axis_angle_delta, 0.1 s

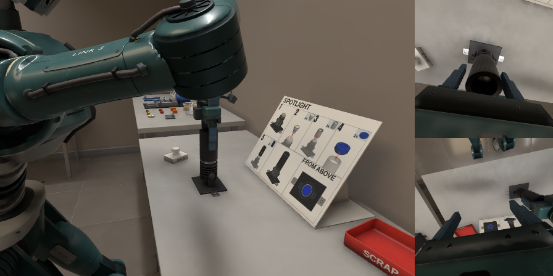R 394 -136 331, 0 0 -100, 0 100 0, 110. L 481 77 149, 0 0 -100, -8 -100 0, 76. Base. Camera 209 -683 419, 32 90 -30, 94 -33 0

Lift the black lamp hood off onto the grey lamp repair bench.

left gripper: 3.6
